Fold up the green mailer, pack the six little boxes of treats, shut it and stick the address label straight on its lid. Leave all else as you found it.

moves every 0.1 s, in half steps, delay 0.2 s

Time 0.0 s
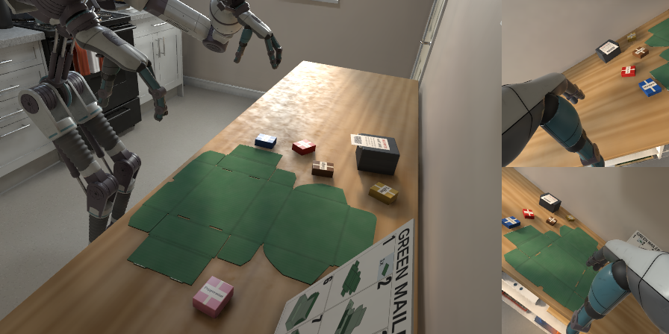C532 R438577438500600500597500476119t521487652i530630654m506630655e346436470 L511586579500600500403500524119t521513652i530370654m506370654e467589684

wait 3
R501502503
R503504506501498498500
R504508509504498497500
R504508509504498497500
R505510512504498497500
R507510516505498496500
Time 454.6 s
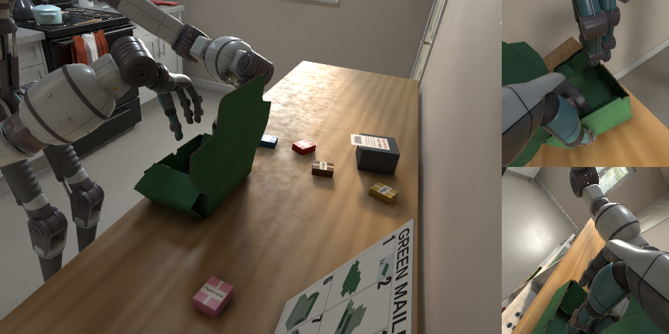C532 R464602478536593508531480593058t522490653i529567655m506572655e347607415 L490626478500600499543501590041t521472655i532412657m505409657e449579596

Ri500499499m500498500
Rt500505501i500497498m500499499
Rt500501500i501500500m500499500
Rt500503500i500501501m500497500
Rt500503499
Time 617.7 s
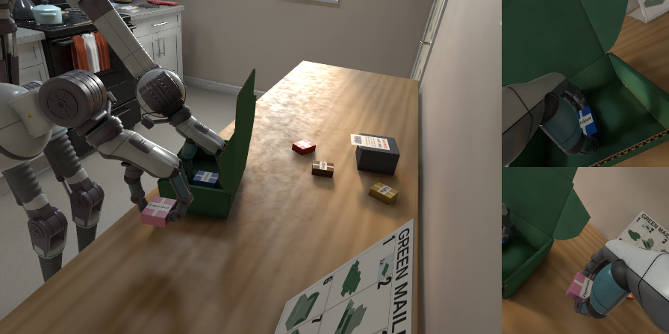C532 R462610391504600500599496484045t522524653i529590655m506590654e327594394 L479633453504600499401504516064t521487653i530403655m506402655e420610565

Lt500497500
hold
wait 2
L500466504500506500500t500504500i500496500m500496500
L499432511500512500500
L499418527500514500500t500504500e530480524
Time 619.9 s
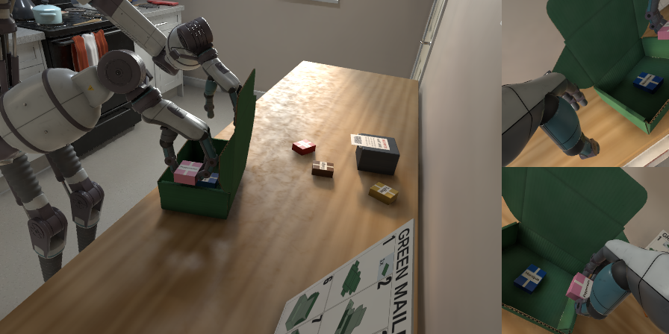C532 R473609429504600499599496484045t521524653i530589655m506589654e344603409 L490609508504600498415504552079t521492653i530393655m506392654e425596624

R511560534 L606512510499514502500
R508562523 L602514510500514500500
R505564512 L593516514499512497500
R502562505 L585516515499512497500
R501544503 L583520511499514497500
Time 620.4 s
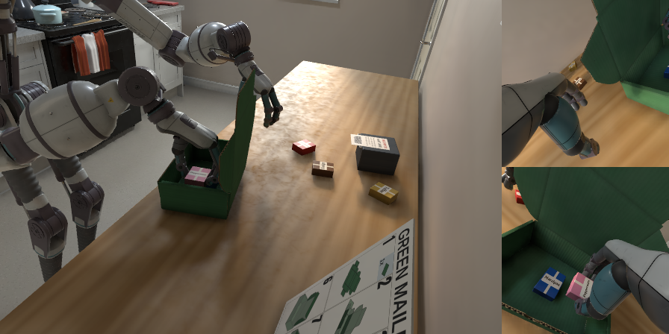C532 R476623438503600499598497483045t521524653i530589655m506589654e343609416 L517613514502600498422503562079t521492653i530393655m506392654e433589622

R500524500 L584522505498514499500
R501514498 L582526497498512499500
R501514498 L578528491499512497500
L572536485501514498500
L566540479501514498500
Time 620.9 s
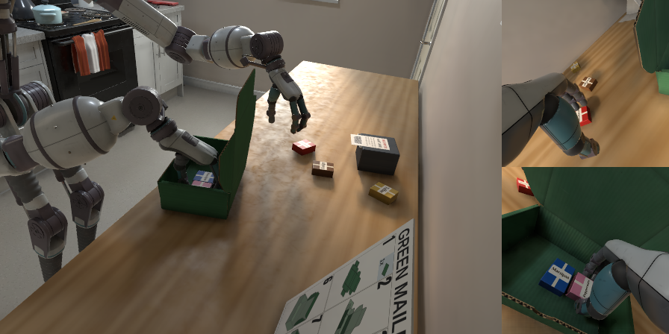C532 R476632439504600499598496483045t521524653i530589655m506589654e341611418 L539619516502600497430504571079t521492653i530393655m506392654e440584613

R500502500 L551544478501512498500
L533542482501512498500
L516540488499508497500
L507534492
L504520497
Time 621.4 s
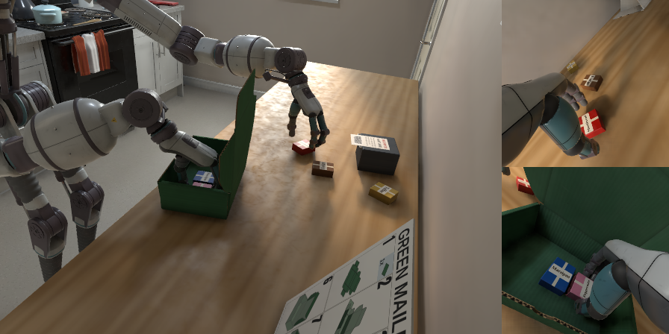C532 R476632438504600499598496483045t521524653i530589655m506589654e341611418 L553629512502600497439503579079t521492653i530393655m506392654e446582600

hold
hold
hold
Rt500511499i500493499m500496499 L500502500t500499500i500502500m500502500
Rt500504500i500498500m500499500 Lt500496500i500505500m500505500
Rt500499500i500501500m500501500
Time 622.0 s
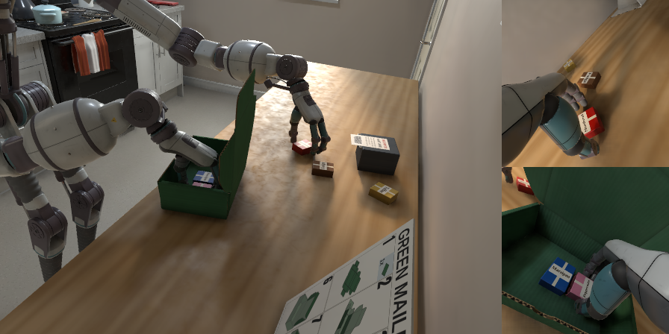C532 R476632439504600499598496483045t521524653i530589655m506589654e341611418 L553633511502600496440504580079t521492653i530393655m506392654e445583599

Lt500496500i500505500m500505500
Rt500499500i500501500m500501500 Lt500496500i500505500m500505500
Rm500501500 Lt500496500i500505500m500505500
Rt500497500i500503500m500503500 Lt500496500i500505500m500505500
Rt500494500i500507500m500507500 Lt500496500i500505500m500505500
